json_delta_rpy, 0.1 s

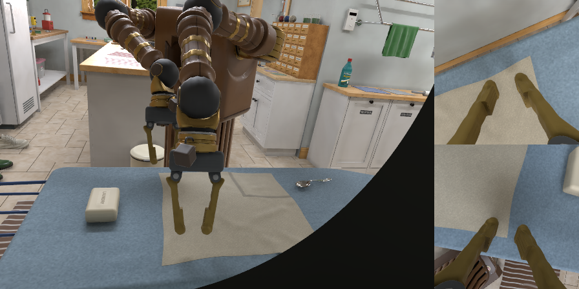R 478 208 925, 33 33 -88, 70 -71 0, 26. L 636 415 929, 31 27 -91, 62 -79 -3, 26. Camera 973 629 1235, -81 -45 -37, -53 84 12

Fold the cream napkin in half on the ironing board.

{"left": {"position": {"x": 8.9, "y": -2.9, "z": -0.5}, "rotation": {"roll": 0.4, "pitch": -0.4, "yaw": 1.3}}}
